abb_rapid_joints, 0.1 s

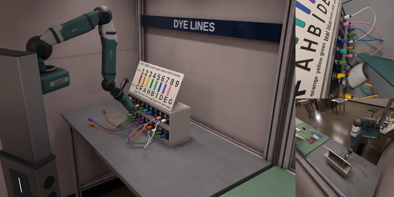R joints 32 61 124 -44 120, 489 -247 151, 90 4 -43, -31 -62 -72, 1, tips 13 36 123, 15 61 126, 7 43 69. Torso joints 904. Base. Camera -795 -1072 737, 82 47 -34, 50 -87 -1
MoveAbsJ [32.4,60.7,123.8,-43.7,120.4], vmax, fine, tool0;
g_MoveTo 1.4;
Set_thumb [13.3,35.8,123.3];
Set_index [15.4,61.0,125.7];
Set_middle [6.8,43.3,69.5];
Set_torso [903.6];
Set_base [0.0,0.0,0.0];

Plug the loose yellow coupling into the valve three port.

MoveAbsJ [32.5,60.8,124.1,-44.6,120.7], vmax, fine, tool0;
g_MoveTo 11.8;
Set_thumb [16.0,27.1,124.4];
Set_index [14.9,64.7,125.2];
Set_middle [6.8,43.5,71.4];
Set_base [-0.2,0.0,0.0];
